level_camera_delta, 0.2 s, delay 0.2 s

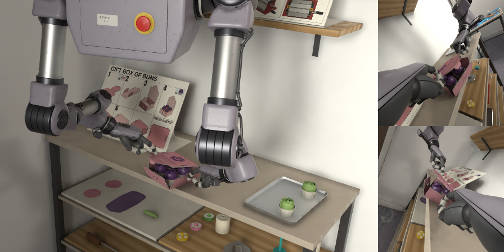R 75 747 1336, -23 94 25, -52 -34 78, 0, tips 32 78 94, 26 110 121, 5 40 64, -11 38 58, -27 36 55. L -146 691 1459, 30 95 5, -94 31 -15, 0, tips 33 -78 95, 26 -110 121, 5 -40 63, -11 -38 58, -27 -36 55. Base. Camera 764, 2 36 93, 100 -4 0

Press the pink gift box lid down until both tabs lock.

R487490516t500500500i500500500m500500500r500500500l500500500 L500500500t500500501i500501500m500500500r500500500l500500500 B500500500
